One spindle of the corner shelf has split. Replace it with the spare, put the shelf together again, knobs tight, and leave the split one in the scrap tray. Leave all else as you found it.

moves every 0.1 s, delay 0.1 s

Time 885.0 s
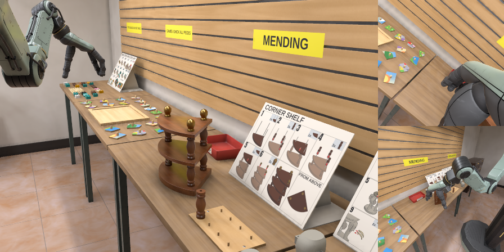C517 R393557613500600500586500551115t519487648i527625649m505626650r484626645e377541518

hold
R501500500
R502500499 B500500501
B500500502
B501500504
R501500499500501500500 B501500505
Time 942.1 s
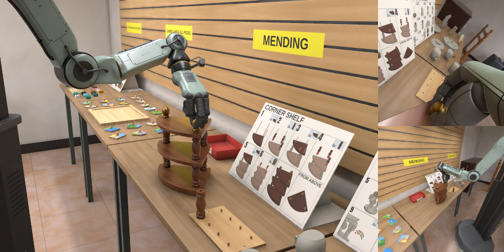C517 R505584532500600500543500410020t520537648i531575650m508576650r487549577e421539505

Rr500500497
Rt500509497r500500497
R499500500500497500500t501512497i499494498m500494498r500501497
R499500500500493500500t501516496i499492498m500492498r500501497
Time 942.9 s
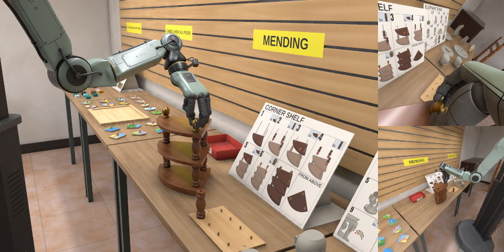C517 R505585532500600499561500421019t520537648i531575649m508576649r487550569e417541502

R500500500501482500500i499493498r500501499
R500500500500481499500t501513497m500494498
R500500500500481499500t500512497i499494498m500495498
R500500500500482500500
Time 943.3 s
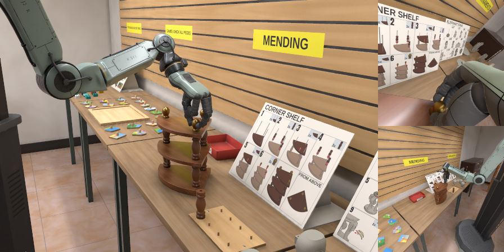C517 R505584532500600500581500442020t520537648i531574650m508576649r487551568e411544496

R500500500500482500500t500511497i499495498
R500500500500482500500t500510497
R500500500501482500500t501512497
R499500500501482499500i499494498
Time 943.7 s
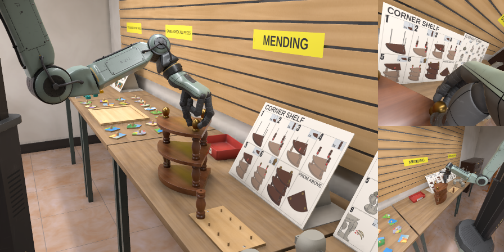C517 R505584532500600500594500467020t519537648i531574649m507576649r487551568e406546491

R499499500500482499500t501513496
R500500500500482500500t501516495i499492498m500493497
R500500500501482500500t501518495i498491498m500492497
R500500500501482500500t502520494i498490498m500491497
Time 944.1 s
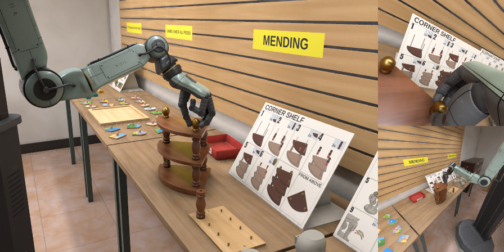C517 R504584532500600500600500494019t520537648i531574649m507576649r487551568e403547487

R500500500500481500500i498491497
R500500500500481500500t501518494m500492497
R500500500500482500500t501515496i499493498m500493498
R500500500500482500500t501513496i499494498m500494498
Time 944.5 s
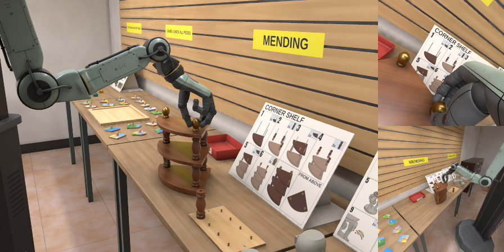C517 R504584532500600500597500523019t520537648i531574650m507576649r487551568e401548484

R500500500501482500500
R500500500501482500500t500512497m500495498
R500500500500482500500
R500500500500482500500
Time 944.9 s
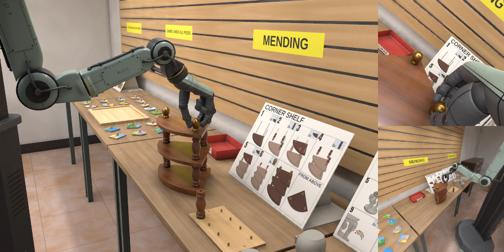C517 R504584532500600500587500550019t520537648i531574650m507576649r487551568e402548483

R501500500500482500500t501513496
R501501500500482500500
R501501500500482501500
R501500500500482501500t500515496m500494498
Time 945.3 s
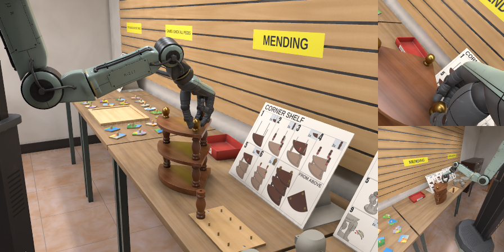C517 R504584532501600500569500572019t520536648i531574649m507575649r487551568e406547482

R501500500500482500500t501518495i499493498m500493497
R501500500500481500500
R500501501500481500500t500518495
R501501501500482501500t500517495m500494498
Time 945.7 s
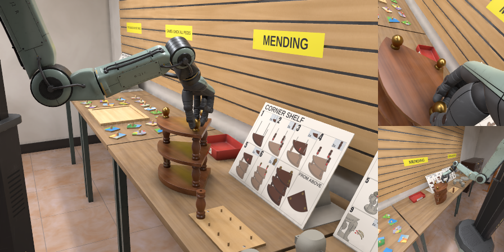C517 R504584532501600500546500589019t520537648i531574649m507575649r487551568e412546483

R501500501500482501500
R501500501500482500500t500515495
R501500501500482500500t500515496i498494499
R501500501500482501500m500495498
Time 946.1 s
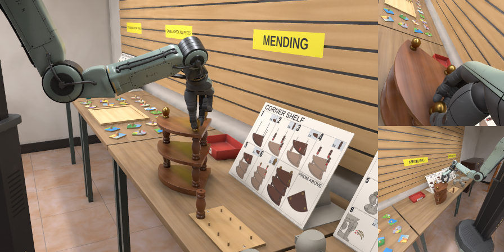C517 R504584532501600500519499598019t520536648i531573649m508575649r487551568e420543483

R501500501500482501500
R501500500499481501500t499514496i499495498m500496498
R501500501499481500500t499512497i499496498m500497499
R501500501500482500500t499510497
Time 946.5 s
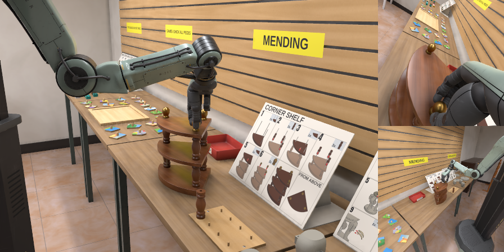C517 R504584531500600500490500600020t520536648i531574650m508575649r487551568e428540485

R501500501500482501500t499511497
R501500501499482501500t499514496i499494498m500495498
R500500501499482500500t499516495i499493498m500494498
R500500501500482500500t499517495
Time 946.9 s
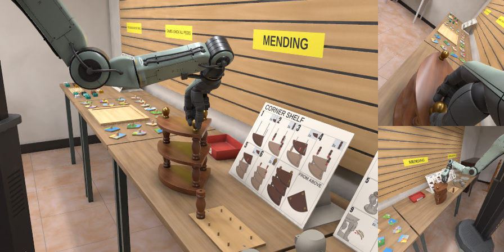C517 R504584531500600500463500593020t520536648i531574649m507575649r487551568e436535487

R500500502500481500500
R500500502499481500500
R500500502499485501500t499516495
R500500502499489501500
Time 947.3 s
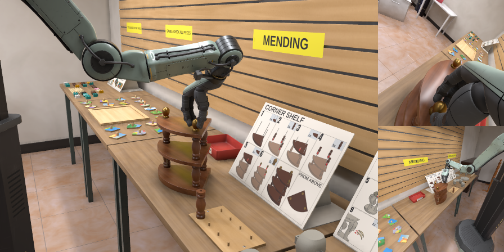C517 R505584531500600501439500579019t520537648i531574649m507575649r487551568e443530490

R500499502499493500500
R500497502
R499496501
R499497501
